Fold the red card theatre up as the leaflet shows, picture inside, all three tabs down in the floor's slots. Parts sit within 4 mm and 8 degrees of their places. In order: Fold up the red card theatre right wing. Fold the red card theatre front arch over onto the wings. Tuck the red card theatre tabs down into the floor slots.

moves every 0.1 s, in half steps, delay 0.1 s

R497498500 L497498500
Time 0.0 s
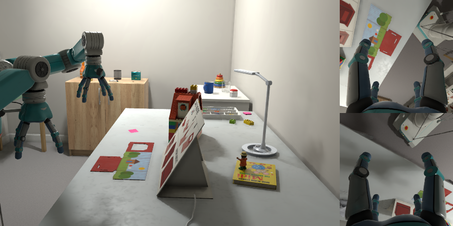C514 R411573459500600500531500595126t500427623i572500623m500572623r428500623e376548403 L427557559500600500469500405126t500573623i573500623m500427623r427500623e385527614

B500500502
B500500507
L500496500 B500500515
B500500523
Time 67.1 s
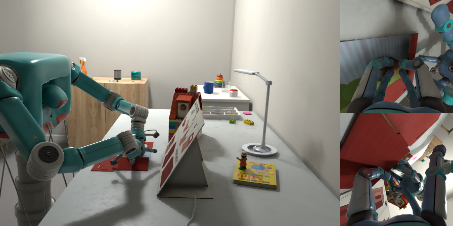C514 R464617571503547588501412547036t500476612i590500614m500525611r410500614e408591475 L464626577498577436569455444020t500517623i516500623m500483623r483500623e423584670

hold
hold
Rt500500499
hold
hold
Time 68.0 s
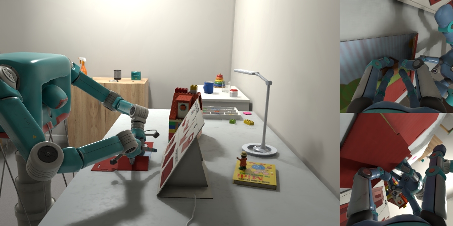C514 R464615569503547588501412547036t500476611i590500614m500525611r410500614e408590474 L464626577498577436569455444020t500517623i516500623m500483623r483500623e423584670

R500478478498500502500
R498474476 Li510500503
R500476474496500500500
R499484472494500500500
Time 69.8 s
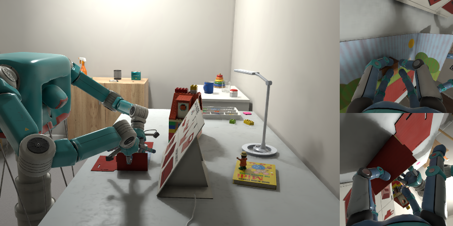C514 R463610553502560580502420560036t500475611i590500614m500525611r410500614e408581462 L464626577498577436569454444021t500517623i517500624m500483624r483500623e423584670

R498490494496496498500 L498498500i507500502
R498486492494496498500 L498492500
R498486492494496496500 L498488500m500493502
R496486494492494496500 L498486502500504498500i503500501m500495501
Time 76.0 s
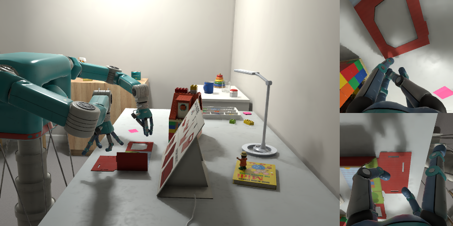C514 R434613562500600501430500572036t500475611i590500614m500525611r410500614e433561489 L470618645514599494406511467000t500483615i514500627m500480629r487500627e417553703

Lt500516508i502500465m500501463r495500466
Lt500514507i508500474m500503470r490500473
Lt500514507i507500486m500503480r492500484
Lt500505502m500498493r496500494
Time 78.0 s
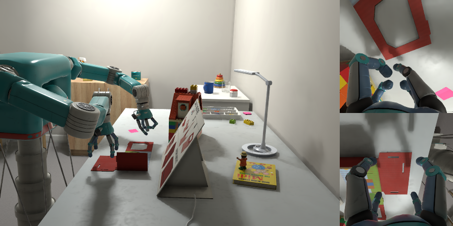C514 R434615562500600500430500572102t500443623i559500623m500557623r440500623e433562489 L471620645514599494406511467005t500500623i519500591m500481591r481500591e418554702

R498510502t500505500i489500500m500489500r511500500 L506504500
R498510500t500505500i489500500m500489500r511500500 L504506498
R500512500t500507500i490500500m500496500r510500500 L506506500
R500512500t500507500i496500500m500495500r504500500 L506506500
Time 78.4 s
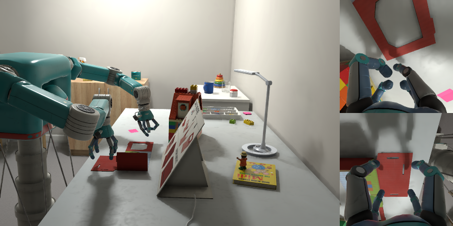C514 R434618562500600501430499572083t500449623i547500623m500546623r453500623e432564489 L473622645514599494406511467005t500500623i519500591m500481591r481500591e418555701

R498512500t500508500i496500500r504500500 L506506498
R498512498t500499500i494500499m500493499r506500499 L506506498
R500512498t500510499i477500495m500477495r523500495 L506506500
R500512500t500502500i497500500m500497500r503500500 L504506500
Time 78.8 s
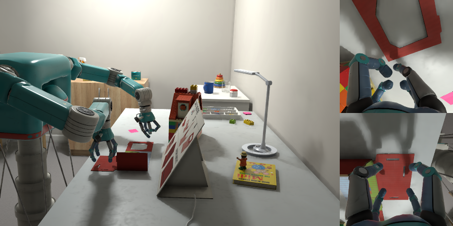C514 R434621562500600500430500572071t500454623i538500623m500538623r461500623e432565489 L474623644514599494406511467005t500500623i519500591m500481591r481500591e419556700

R500512500t500515497i486500497m500487497r514500497 L504506500
R500512500t500499500i511500502m500512502r489500502 L506506500
R498510500 L506506500
R498510502 L506504500
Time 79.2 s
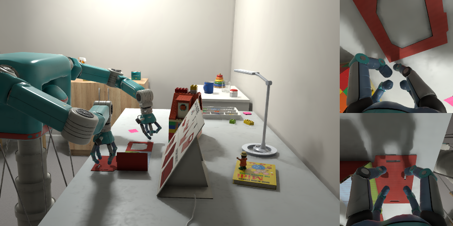C514 R434624562500600501430499572063t500460623i537500623m500537623r463500623e431567489 L476625644514599494406511467005t500500623i519500591m500481591r481500591e420557699

R498508502 L504502502
R498506500m500502500 L504502500
R500504500 L502502500
L500500500
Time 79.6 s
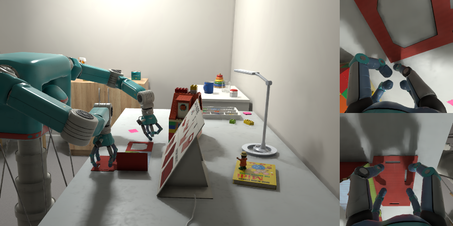C514 R434626562500600500430500572071t500458623i542500623m500543623r458500623e431568489 L477626644514599494406511467005t500500623i519500591m500481591r481500591e420557698

L500498500
hold
R498498500
hold
R498506500
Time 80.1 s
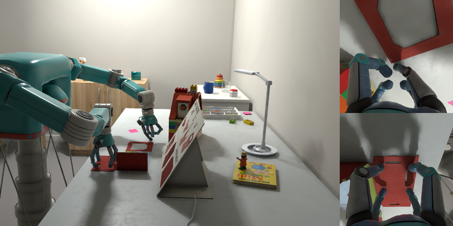C514 R434626562500600501430500572071t500458623i542500623m500543623r458500623e431568489 L477627644514599494406511467005t500500623i519500591m500481591r481500591e420558698

R498512500
R498514500
R498516500
R498518500r499500500
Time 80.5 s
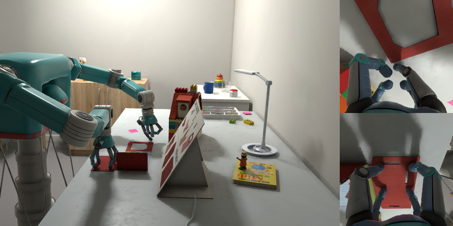C514 R434628562500600501430499572072t500458623i543500623m500543623r458500623e430569490 L477626644514599494406511467005t500500623i519500591m500481591r481500591e420558698

hold
Ri500500501
R498514500t500499500r498500501
L500498500
Rm500500501
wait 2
R498512500r497500501
Rt500499501i500500502
R498514500
hold
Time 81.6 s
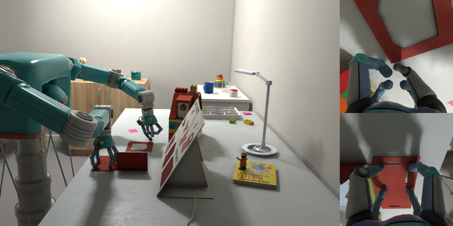C514 R434628562500600501430499572072t500458623i543500623m500543623r458500623e430569490 L477627644514599494406511467005t500500623i519500591m500481591r481500591e420558698

hold
Rr496500501
L500500500
hold
L500500500
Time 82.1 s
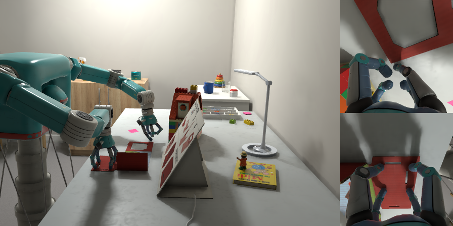C514 R434628562500600500430500572072t500458624i543500623m500543623r458500623e430569490 L477627644514599494406511467005t500500623i519500591m500481591r481500591e420558698

Rt500499500 L500500500
L500502500
Rr495500501 L500502502
Rt500498499
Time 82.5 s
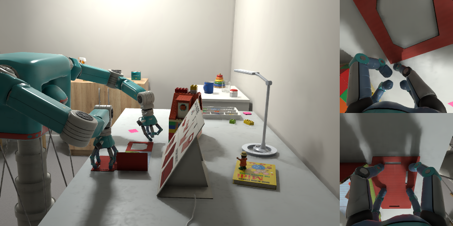C514 R434628562500600500430500572072t500458624i543500623m500542623r458500623e430569490 L477628644514599494406511467005t500500623i519500591m500481591r481500591e420558698

L500500500
Rt500499500m500501501
Rt500501500 L500502500
R498514500500500498500
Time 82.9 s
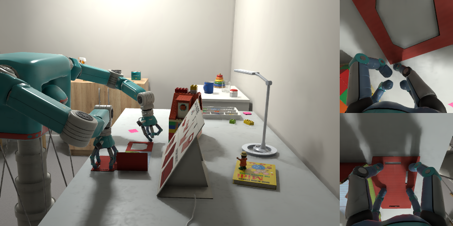C514 R434628562500600500430499572073t500456623i543500623m500542623r458500623e430569490 L477628644514599494406511467005t500500623i519500591m500481591r481500591e420558698

Rr494500501 L500502500
hold
Rr494500501 L500498500
hold
hold
hold
Ri500500501m500502500
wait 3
L500500498
L500500496
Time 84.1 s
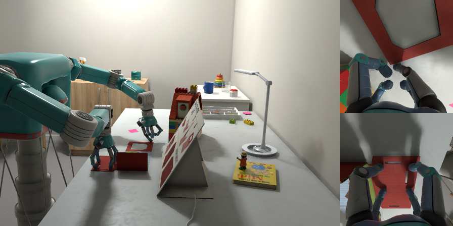C514 R434627562500600500430500571072t500457623i543500623m500542623r457500623e431569490 L477628644514599494406511467005t500499623i519500591m500481591r481500591e420559698

hold
L500500498
L500500496t500501501
Lt500502501
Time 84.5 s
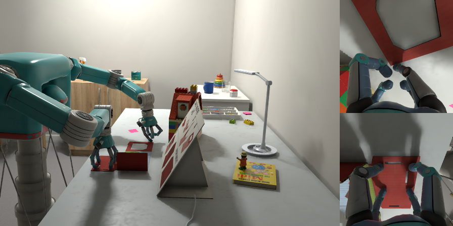C514 R434627562500600500430500571072t500457623i543500623m500542623r457500623e431569490 L477628644514599494406511467004t500499623i519500591m500481591r481500591e421559698

L498498498
L500498500
Lt500503501
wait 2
Rm500503500
Lt500502502
hold
L498500498
Rm500501500 Lt500503502
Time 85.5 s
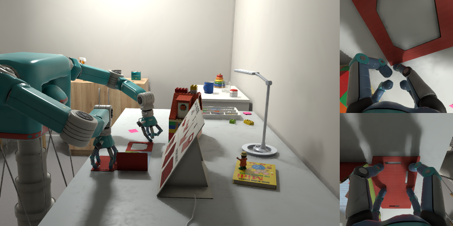C514 R434628562500600500430500571074t500457623i543500623m500544623r457500623e431569490 L477628644514599494406511467004t500499623i519500591m500481591r481500591e421559698

hold
L500500498t500504502
L500500498494500500500
Ri499500500m500500501 L500500500488500500500t500505502
Rr494500500 L500500500486500500500
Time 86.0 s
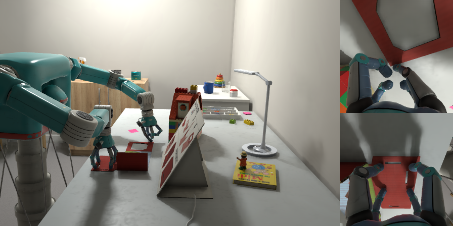C514 R434628562500600500430500571074t500457623i543500623m500544623r457500623e431569490 L477628644514599490406510467004t500499623i519500591m500481591r481500591e419559699

Rm500499500 L500500498486500500500
L500500498486500500500t500505502
R498514498i499500501 L500498500486500500500t500506503
L498498500486500500500
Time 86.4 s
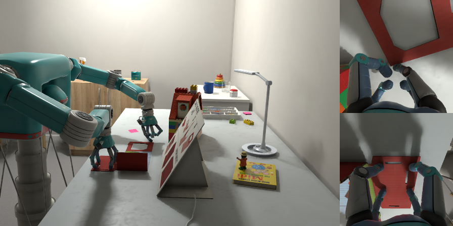C514 R434628562500600501430500571074t500457623i543500622m500544623r456500623e430569490 L477628644514597480406506466005t500499622i519500591m500481591r481500591e417560701

Rm500498501r495500501 L498498498484500500500
L500496498484500500500
L500494498486502500500
L500494496488502500500
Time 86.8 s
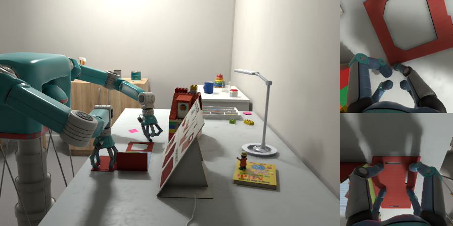C514 R434628562500600501430499571074t500457623i543500623m500544623r456500623e430569490 L477628643513594470406502466007t500502624i519500591m500481591r481500591e414560703

Rm500497501r496500501 L500494500490500500500
Ri498500502 L500492500492500500500
L500490500t500500501
L500488498498500500500t500497499
